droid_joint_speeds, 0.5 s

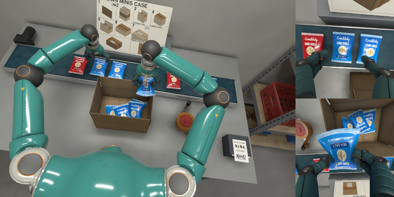R joints 118 53 -65 96 103 -102 -18, 491 -85 1044, 3 0 -100, 1 100 0, 46, tips 0 -36 145, 12 27 146, -12 27 146. L joints 110 51 -74 66 -92 85 -51, 668 189 946, 19 1 -98, -1 -100 -1, 82, tips 0 50 146, 12 -49 146, -12 -49 146. Torso joints 416. Base. Camera 43 -62 1745, 47 -6 -88, 10 -99 11

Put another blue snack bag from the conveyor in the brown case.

[0.13, -0.32, -0.10, 0.02, 0.09, 0.10, 0.35, 0.65, 0.000, 0.000, 0.000, 0.000, 0.000, 0.000, 0.000, 0.000, 0.000, -0.02, -0.02, -0.01, -0.05, -0.02, -0.04, -0.04, 0.35, 0.000, 0.000, 0.000, 0.000, 0.000, 0.000, 0.000, 0.000, 0.000, -0.001, 0.000, 0.000, 0.000]
